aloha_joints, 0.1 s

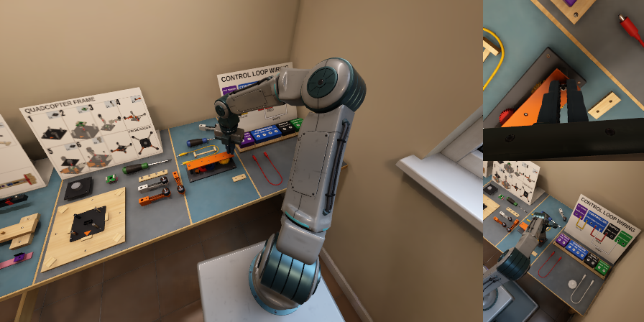R joints 42 40 59 106 -42 57 -108, 548 8 75, 1 -1 -100, -60 -80 0, 8. Torso joints 433. Base. Camera -1 127 642, 63 -19 -75, -29 -96 0
[0.726, 0.697, 1.027, 1.858, -0.727, 0.999, -1.886, 0.07, 0.433, 0.000, 0.000, 0.000]

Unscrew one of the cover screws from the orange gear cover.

[0.760, 0.734, 1.086, 1.859, -0.776, 1.026, -2.141, 0.00, 0.433, 0.000, 0.000, 0.000]
